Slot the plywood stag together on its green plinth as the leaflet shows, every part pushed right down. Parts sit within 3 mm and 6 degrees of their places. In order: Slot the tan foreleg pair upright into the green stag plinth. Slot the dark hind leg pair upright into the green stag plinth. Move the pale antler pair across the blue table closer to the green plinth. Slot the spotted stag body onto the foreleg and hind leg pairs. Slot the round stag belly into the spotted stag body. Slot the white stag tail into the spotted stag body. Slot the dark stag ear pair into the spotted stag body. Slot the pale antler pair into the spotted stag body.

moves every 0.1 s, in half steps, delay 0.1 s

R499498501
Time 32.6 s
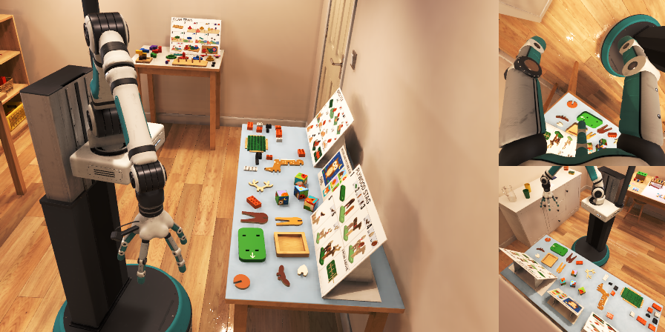C532 R449700457500600500521500598158t500410647i585472647m553573647r447573647l415472647e413572526

R499504501
R499516501e500518500
R499532501e499534501
R499544501e500544500
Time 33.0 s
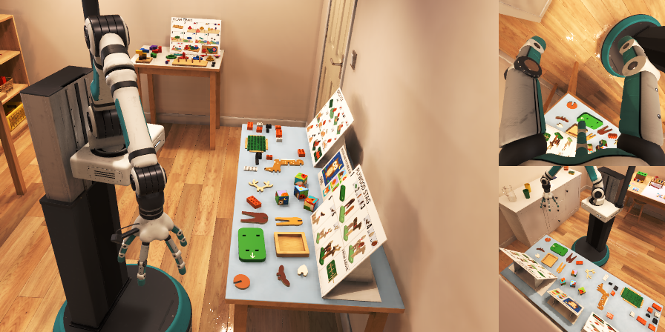C532 R449703457500600500521500598158t500410647i585472647m553573647r447573647l415472647e413574526

R499550501e503546494
R499548501e501544496
R499542501e500542500
R499538501e499542501
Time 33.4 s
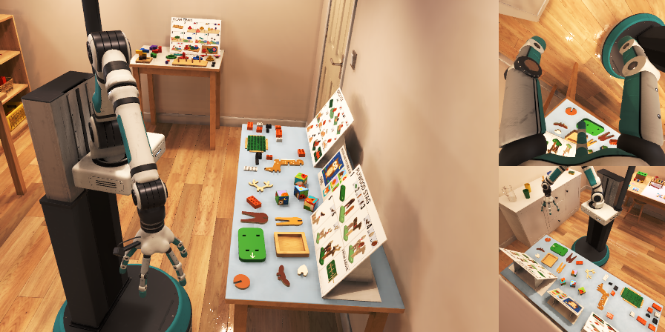C532 R449714457500600500521500598158t500410647i585472647m553573647r447573647l415472647e413584525

R499536501e499540501
R500530500e499538504
R500518500e497526506
hold
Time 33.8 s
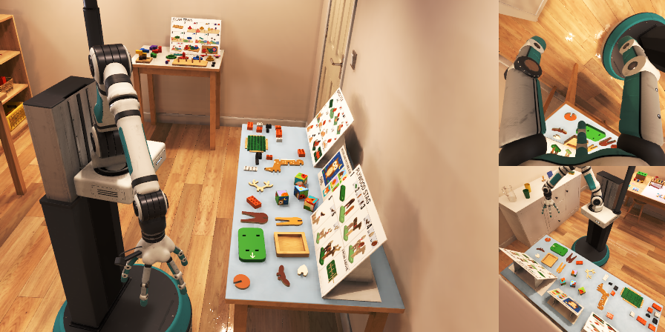C532 R449722457500600500521500598158t500410647i585472647m553573647r447573647l415472647e413592525

hold
R499498501
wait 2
Ri502499499l498499499
Ri510497495l490497495
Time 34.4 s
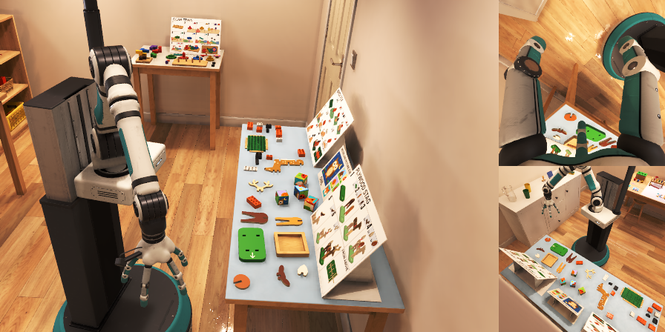C532 R449722457500600500521500598158t500410647i586472647m553573647r447573647l414472647e413594526

Ri519494489l481494489
Ri518494489l482494489
Ri516495489l484495489
Ri512496491l488496491
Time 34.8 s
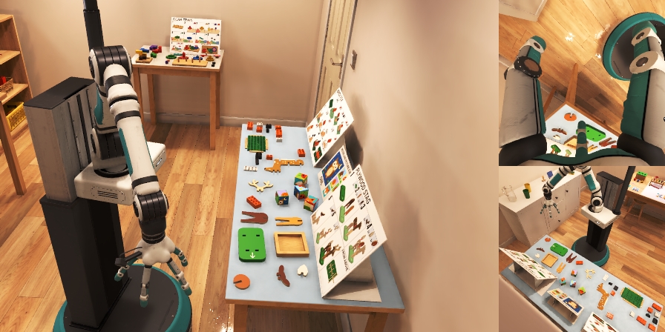C532 R449722457500600500521500598158t500410647i606466635m553573647r447573647l394466635e413594526

hold
hold
R501500504500502500500
R512500513500510500500t500504500m498497500r502497500
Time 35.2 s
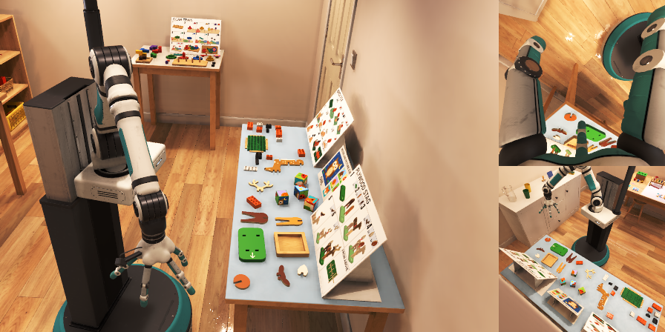C532 R450722457500600500522500598158t500410647i613463629m553573647r447573647l387463629e413594526

R528500523501520501500t500507500m496494500r504494500
R542502535503532503500t500510500m494492500r506492500
R552504545503542503500t500510500m494492500r506492500
R557502551503546503500t500509500m494492500r506492500
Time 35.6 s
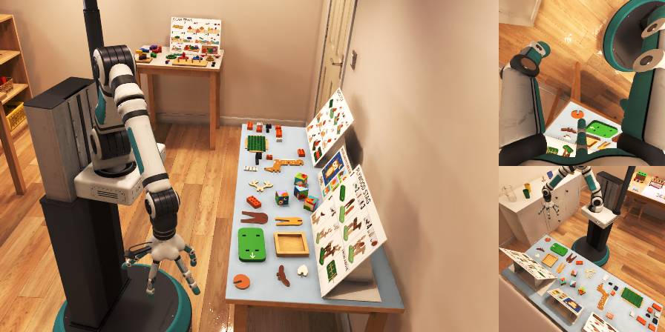C532 R457722463498600501539500592145t500419647i613463629m548565647r453565647l387463629e415594527

R560502553503548503500t500507500m494492500r506492500
R560504553501550504500t500505500m494491500r506491500
R558504555501550504500t500505500m494491500r506491500
R557504556500548503500t500506500m494491500r506491500
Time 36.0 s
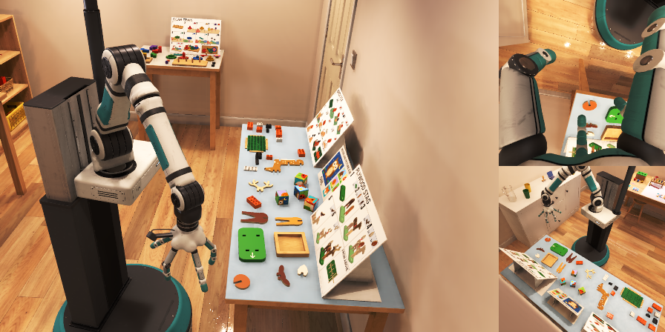C532 R470723475496600503570501571122t500429647i613463629m540555647r460555647l387463629e421594530

R556502558499548504500t500507500m493491500r507491500
R554502559499550504500t500508500m493491500r507491500
R554502559499550504500t500508500m493491500r507491500
R556504558499548504500t500508500m493491500r507491500
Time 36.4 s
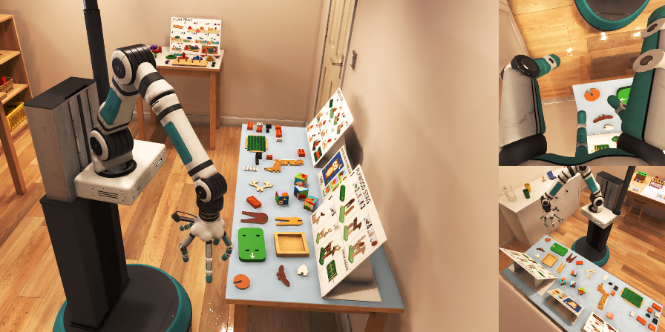C532 R483724487493600504591505540098t500437647i613463629m532544647r468544647l387463629e426595534

R556504558499548504500t500508500m493491500r507491500
R555504560497550503500t500509500m497496500r503496500
R557504562496550501500t500510500m497495500r503495500
R557504562496548501500t500510500
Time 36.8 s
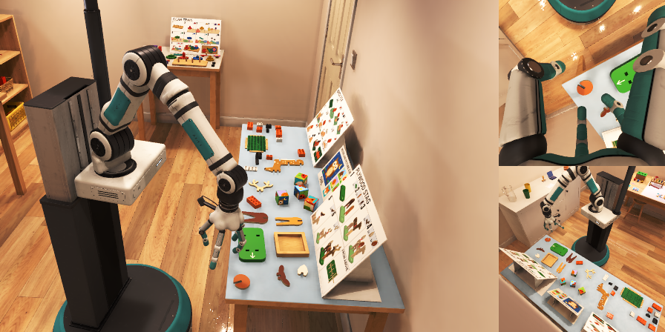C532 R497726502491600504600509499076t500450647i613463629m526535647r474535647l387463629e434597539

R555504560497548503500t500506500
R558504560496548501500t500506500
R560504565496548501500t500503499i499500501m498498499r502498499l501500501
R561504566494548500500t500503500i500501500m500500499r500500499l500501500
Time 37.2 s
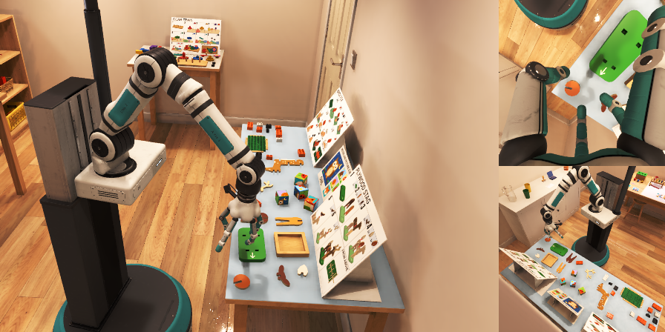C532 R508727514491600503594510467067t500457647i613463629m524533647r476533647l387463629e440599542

R565506565494546500500i500501500l500501500
R567506566496546499500t500501500i500500499l500500499
R567508569494546497500i503499497l497499497
R567508569496544496500i502499498l498499498
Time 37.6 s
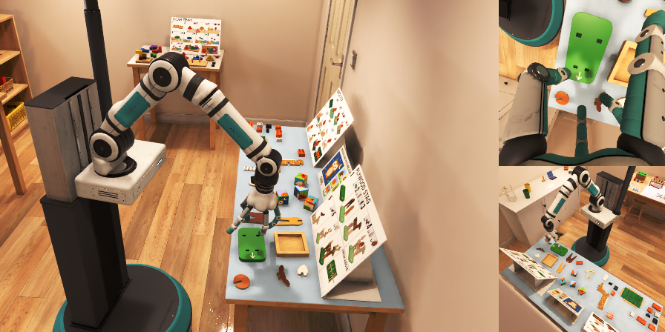C532 R525729531492600502574507433065t500459647i610465632m524533646r476533646l390465632e450605549

R568508571496544496500
R565510573496544496500i503499497l497499497
R562514579497544494500
R559514582499544493500
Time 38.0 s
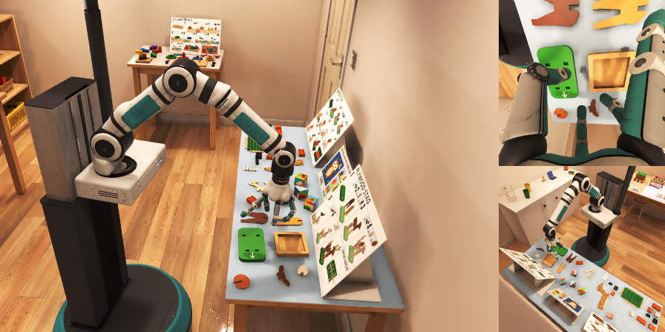C532 R538731545494600500551503414065t500459647i611464631m524533646r476533646l389464631e457610554

R554514584499542493500
R545518579499538496500
R537522573499534496500
R529524559500528494500
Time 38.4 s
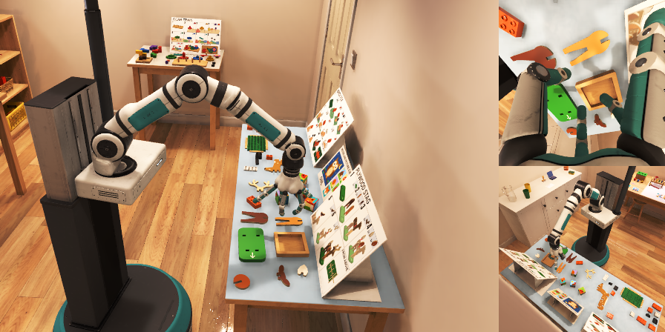C532 R550735563497600500522500403065t500459647i611464631m524533646r476533646l389464631e464618562

R519522546501522496500
R511522528501514499500
R504518516501506499500
hold
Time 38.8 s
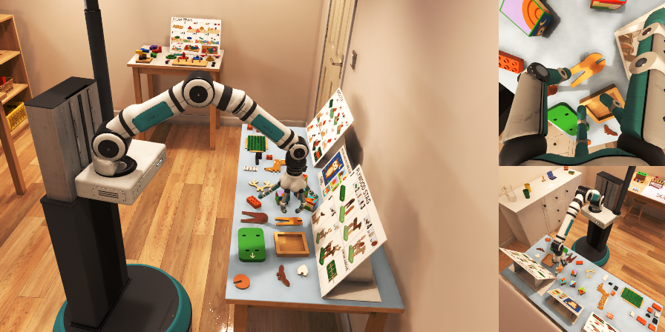C532 R554741572499600500508500400065t500459647i611464631m524533646r476533646l389464631e468623567

R497500500
hold
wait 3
R497496497
hold
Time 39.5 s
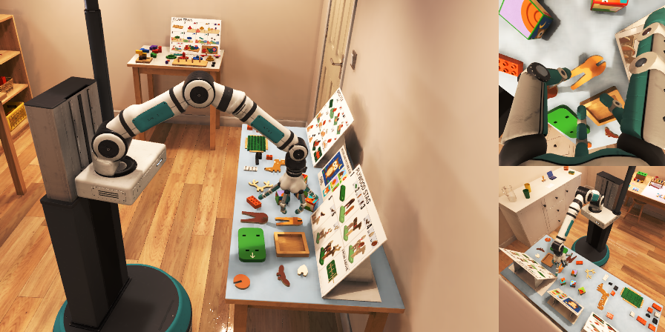C532 R554742573499600501508501400065t500459647i611464631m524533646r476533646l389464631e468624567

R497496497
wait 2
Rt500506500i505498495m502504501r498504501l495498495
hold
Ri505498495l495498495
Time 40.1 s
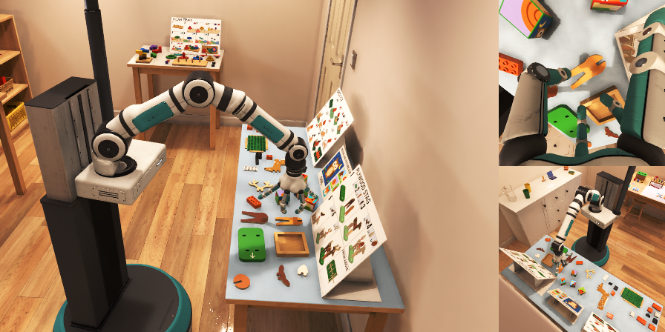C532 R554741573499600501508501400065t500461647i612464630m525533646r475533646l388464630e468624567

Ri503499496m501501500r499501500l497499496
hold
Ri502499497l498499497
Ri504499495l496499495
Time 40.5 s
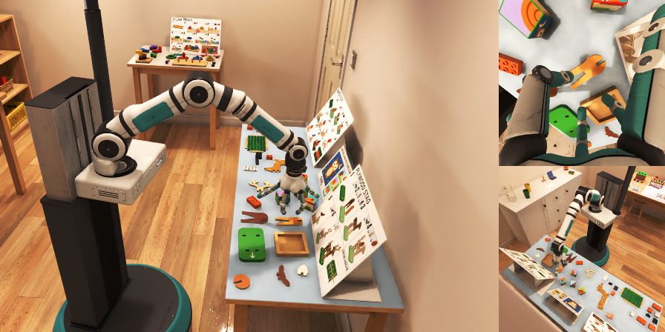C532 R554741573499600501508501400067t500465647i615463627m526536647r474536647l385463627e468624567

hold
hold
R499518499i502499498l498499498
R499538499499500499500
R499554499i502499498l498499498
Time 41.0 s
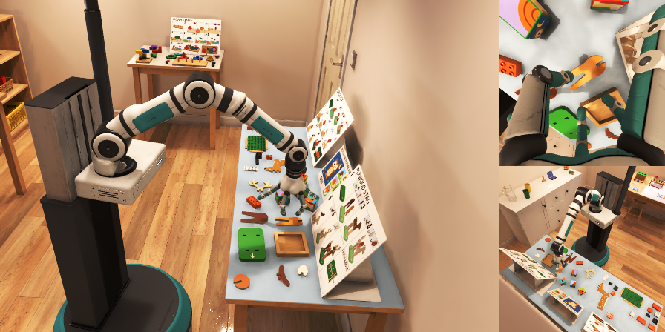C532 R554746572499600500508500400067t500465647i615462627m526536647r474536647l385462627e469626567

R500556500i502499498l498499498
R500550500501500499500i502499498l498499498
R499536499
R496522499i502500498l498500498
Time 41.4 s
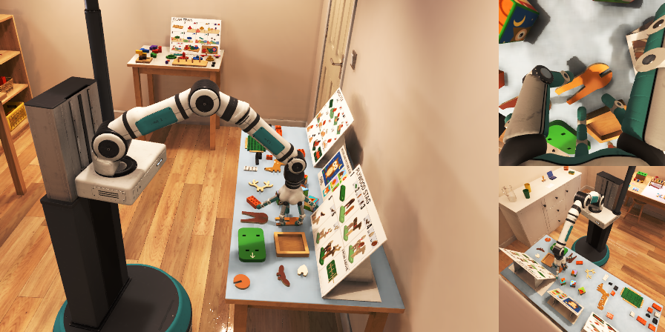C532 R554756573500600500508500400067t500465647i617462625m526536647r474536647l383462625e472631568

R496514499
Ri501500499l499500499
Ri501500499l499500499
hold
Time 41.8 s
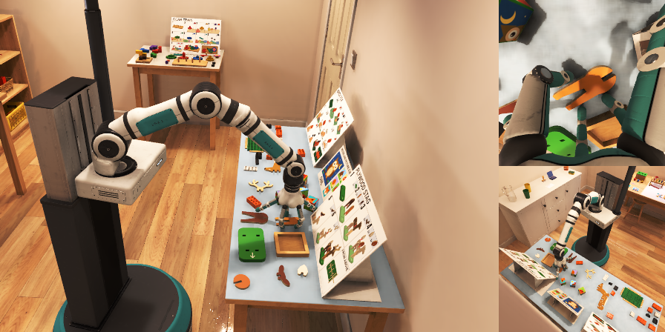C532 R554759573500600500508500400067t500465647i619462623m526536647r474536647l381462623e473633568

hold
Rt500503500i494502506m498497500r502497500l506502506
R499498499t500505500m497495500r503496500
Rt500505500r503495500
Rt500505500m497496500r503495500
Rt500505500m496496500r503496500
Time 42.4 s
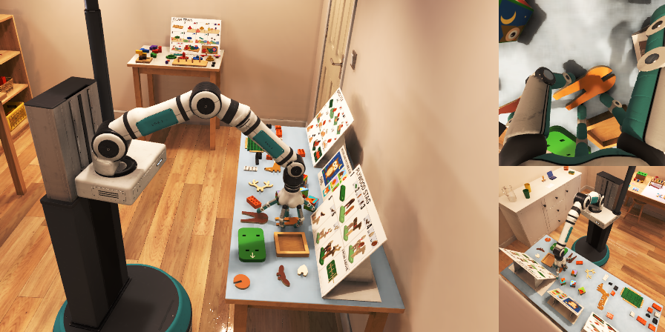C532 R554759573500600500508500400057t500470647i614463628m524532647r476532647l387464628e473633568

Rt500505500m497496500r503496500
Rt500500499m497495500r501499500
Rt500502499m499498499r501498499
Rt500507497i497501503m497496498r503495498l503500503
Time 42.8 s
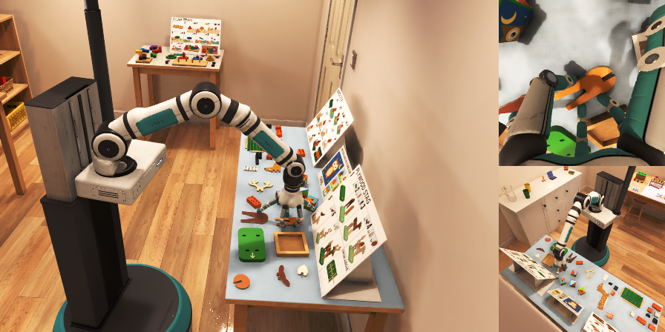C532 R554759573500600500508500400050t500472647i614463628m520529647r478530647l387464629e473633568

Rt500512496i495502505m496494497r505492497l505501504
Rt500512495i494502505m496493497r506491497l506502505
Rt500510496i494502505r504491497l506502505
Rt500502499i494502505m500497499r501497499l506502505
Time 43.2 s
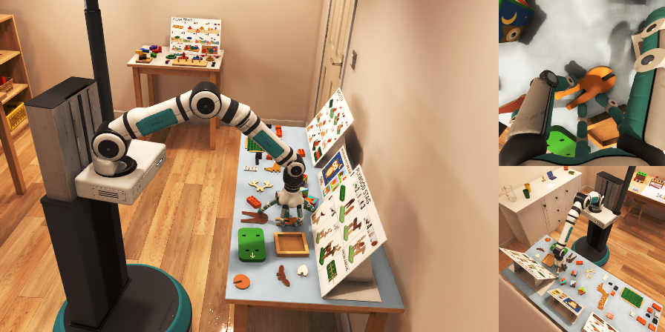C532 R554758573501600500508500400042t500478645i610464631m518527645r481528646l392465633e473633568

Rt500502499i494503505m499497499r501497499l506502505
Rt500503499i494503505r501496499l506502504
Rt500504499i494503505m498496499r502496499l506502504
Rt500505498i494503504m498495499r502495498l506502504
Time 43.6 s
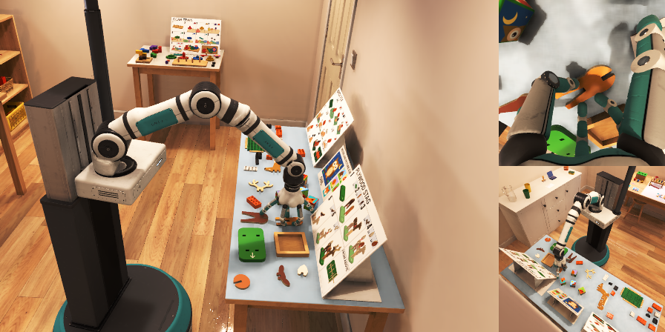C532 R554758573501600501508500400040t500479644i604465636m517526645r482526645l398467638e473633568

Ri494503504r503494498l506502504
Rt500506497i494503504m497494498l506502503
Ri494503504
Ri494503504l504501502
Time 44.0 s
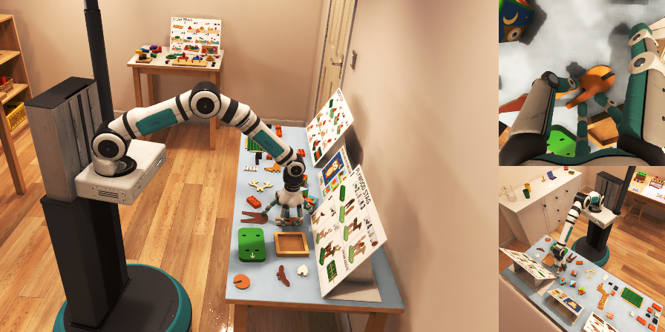C532 R554758573501600501508501400040t500479645i598467640m517526645r482526645l405469643e473633568

hold
Ri496502502l503501502
hold
hold
R497502500i497502501
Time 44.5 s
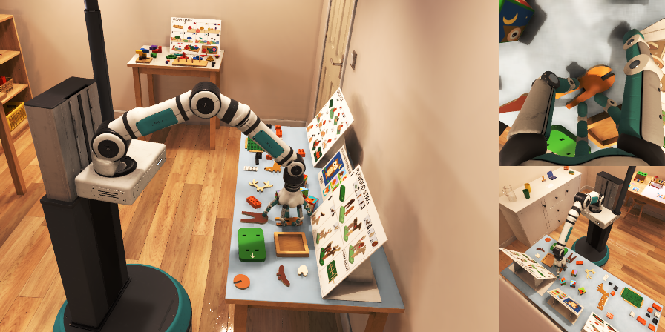C532 R554758573500600501508501400040t500479645i591469644m517526645r482526646l409470644e473633568

R497500500
R497498500
hold
R499496499
R499494499
R499492499
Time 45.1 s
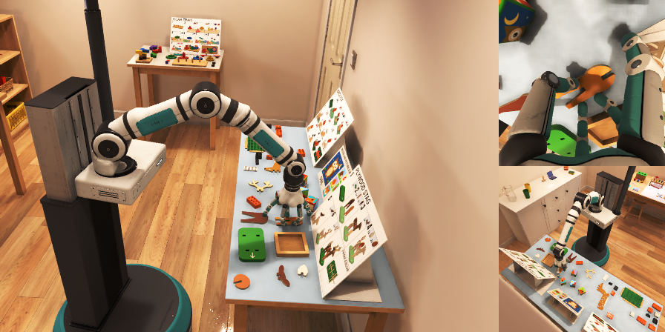C532 R554758573500600500508500400039t500479645i589471644m517525645r483526645l410471645e473633568

R499488499
R497482500
R497476500
R497472500
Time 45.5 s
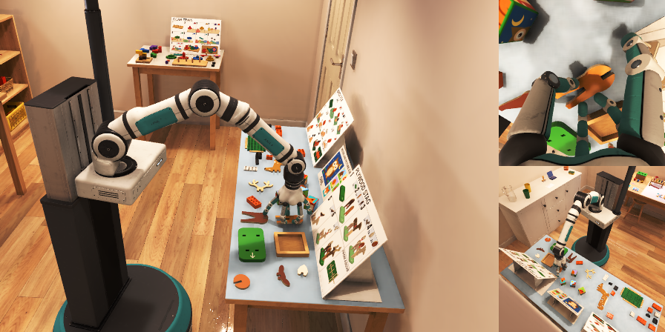C532 R554755573500600500508500400039t500479645i589471645m517525645r483526645l410471645e472631568

R499478499
R499488499
hold
hold
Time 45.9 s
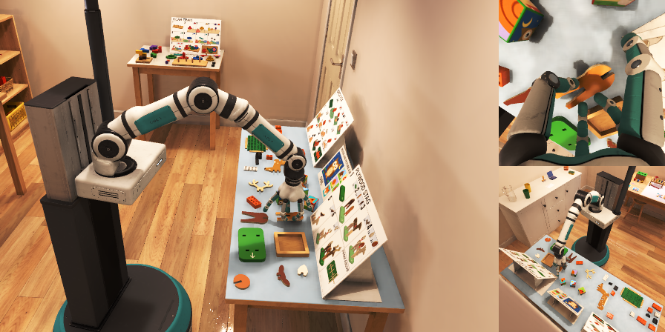C532 R554752573500600500508500400039t500479645i589471645m517525645r483526645l410471645e471629568

hold
R496480504500492500500
R493462513499480499500
R488456525500464497500
R485460534500454497500
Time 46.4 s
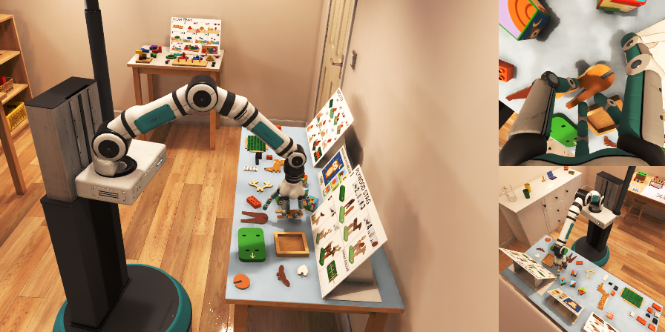C532 R554748574501600500515500401039t500479645i589471645m517525645r483526645l410471645e469626568

R484466538500448497500
R481470538500444497500
R478474538499442499500
R478476538499442499500
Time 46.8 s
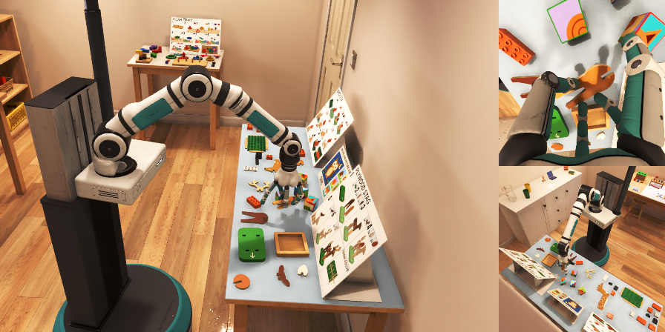C532 R551741582503600501552499414039t500479645i589471645m517525645r483526645l410471645e465620572

R478478538500442497500
R477480534499442496500
R474484533497444497500
R472486535499444499500
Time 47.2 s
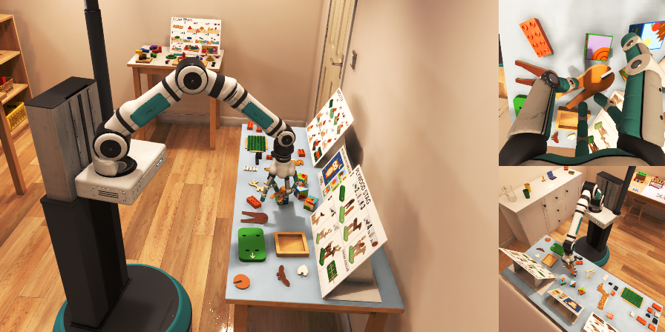C532 R546736591505600501584496445039t500479645i589471645m517525645r483526645l410471645e460615575

R472488535499442499500
R471490533499442499500
R468492533499444499500
R467494532497444500500
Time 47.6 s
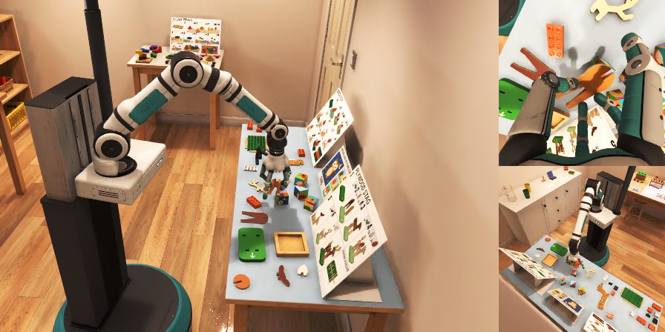C532 R541734599506600502599494486039t500479645i589471645m517525645r483526645l410471645e456611578

R466498530496442499500
R466500528497442500500
R464504526497442500500
R463504528497442500500
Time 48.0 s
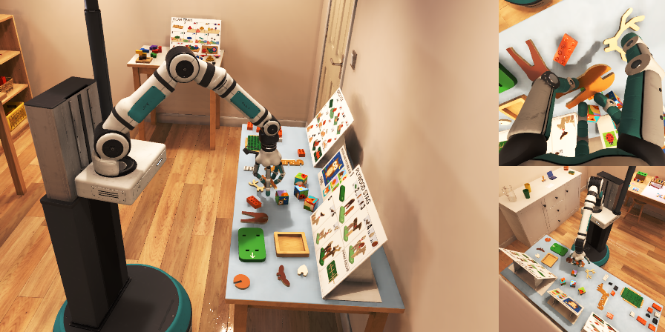C532 R533734606506600501595494530039t500479645i589471645m517525645r483526645l410471645e452608581

R461506526497444500500
R460508525499444501500
R459510523497442503500
R456510523497442503500
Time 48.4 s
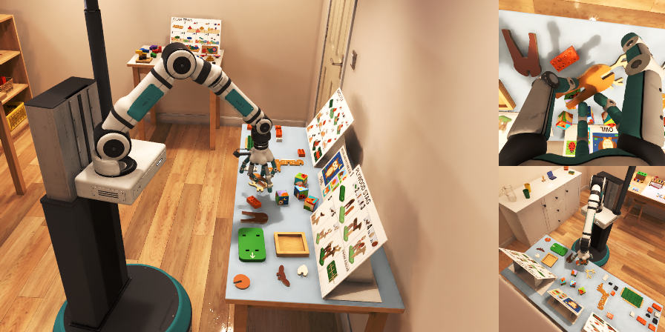C532 R525736612505600502573495568039t500479645i589471645m517525645r483526645l410471645e449606583

R456512520497444503500
R456514518499444501500
R456516518499442501500
R456518518497444503500
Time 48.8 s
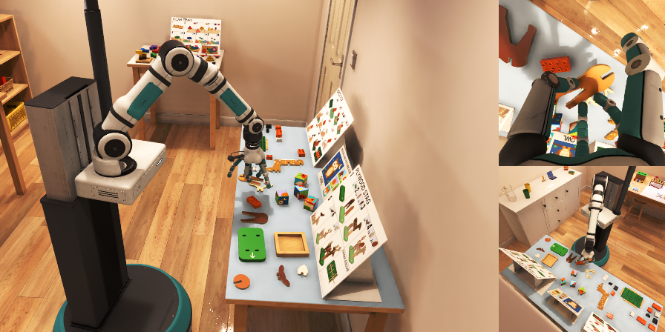C532 R516739617503600501537498593039t500479645i589471645m517525645r483526645l410471645e447605586

R459520515497448503500
R463522511499454501500
R469524508501462501500
R474526505500470503500
